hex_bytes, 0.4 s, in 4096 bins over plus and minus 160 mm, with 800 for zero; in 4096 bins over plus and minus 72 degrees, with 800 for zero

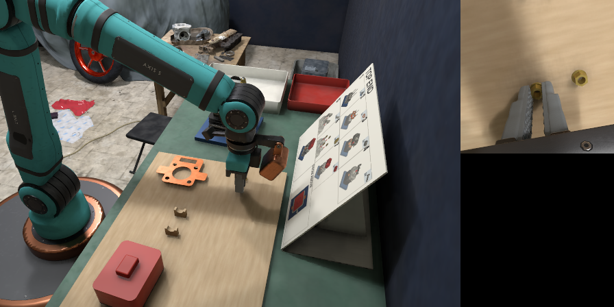R 25 628 646, 0 100 0, 24 0 97, 12. Camera 1442, 0 63 77, 100 0 0

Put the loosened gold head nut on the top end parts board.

8037FE823800800800F14
